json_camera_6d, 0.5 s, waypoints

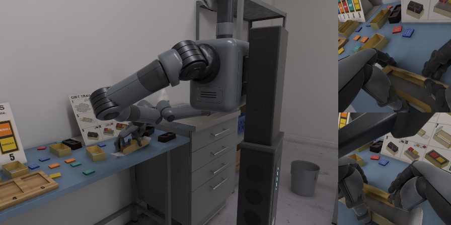R -180 135 1216, -30 92 -24, -85 -14 51, 1, tips 16 36 123, 24 54 125, 6 54 123, -13 40 66. L -202 171 1150, 9 91 41, 97 -17 16, 90, tips 17 6 123, 28 -100 125, 6 -100 125, -13 -40 67. Base. Camera 1229, -2 -98 -21
{"right": {"position": [-0.180, 0.135, 1.216], "rotation": [-0.442, -0.356, -0.823, -0.847, -0.137, 0.514], "gripper": 0.001, "thumb": [0.016, 0.036, 0.123], "index": [0.024, 0.054, 0.125], "middle": [0.006, 0.054, 0.123], "ring": [-0.013, 0.040, 0.066]}, "left": {"position": [-0.202, 0.171, 1.150], "rotation": [-0.214, -0.379, 0.900, 0.972, -0.171, 0.160], "gripper": 0.090, "thumb": [0.017, 0.006, 0.123], "index": [0.028, -0.100, 0.125], "middle": [0.006, -0.100, 0.125], "ring": [-0.013, -0.040, 0.067]}, "base": [0.000, 0.000, 0.000]}

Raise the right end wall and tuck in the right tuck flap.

{"right": {"position": [-0.181, 0.130, 1.215], "rotation": [-0.442, -0.357, -0.823, -0.848, -0.134, 0.513], "gripper": 0.026, "thumb": [0.017, 0.026, 0.124], "index": [0.025, 0.068, 0.124], "middle": [0.006, 0.068, 0.124], "ring": [-0.013, 0.040, 0.067]}, "left": {"position": [-0.202, 0.176, 1.151], "rotation": [-0.217, -0.378, 0.900, 0.970, -0.187, 0.155], "gripper": 0.091, "thumb": [0.017, 0.006, 0.123], "index": [0.029, -0.099, 0.125], "middle": [0.006, -0.102, 0.125], "ring": [-0.013, -0.040, 0.067]}, "base": [0.000, 0.000, 0.000]}
